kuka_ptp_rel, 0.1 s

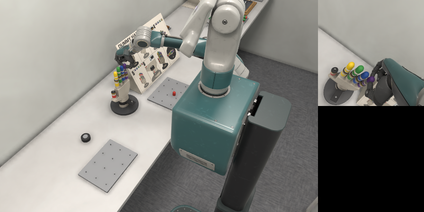R joints 37 60 -36 100 49 -65 31, 586 -327 989, 2 -1 -100, 100 -3 2, 5, tips 17 32 106, 18 60 108, 6 45 63, -10 43 56, -22 41 50. Torso joints 776. Base. Camera -84 516 1809, 35 -61 -71, -87 -50 0

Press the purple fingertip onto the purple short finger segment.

PTP_REL {A1 0.15, A2 -0.19, A3 -0.14, A4 -0.25, A5 0.00, A6 -0.22, A7 -0.17}
GRIP(0.0)
